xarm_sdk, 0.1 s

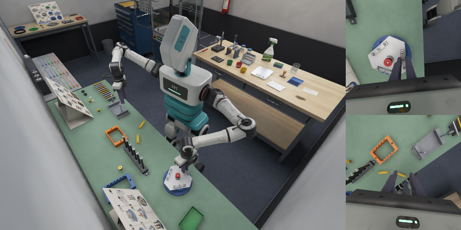R 354 -294 1110, 0 0 -100, -83 -56 0, 43. L 422 310 929, 1 0 -100, -99 17 -1, 13. Base. Camera 874 599 1935, -54 -45 -71, -64 76 0
right.set_servo_cartesian([354.5, -294.5, 1110.2, 179.8, 0.1, -55.8])
right.set_gripper_position(287)
left.set_servo_cartesian([421.7, 310.3, 928.8, -179.6, 0.1, -99.8])
left.set_gripper_position(90)
base.move(0.0, 0.0, 0.0)

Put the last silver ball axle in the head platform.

left.set_servo_cartesian([421.7, 310.3, 920.8, -179.7, 0.1, -99.8])
left.set_gripper_position(3)
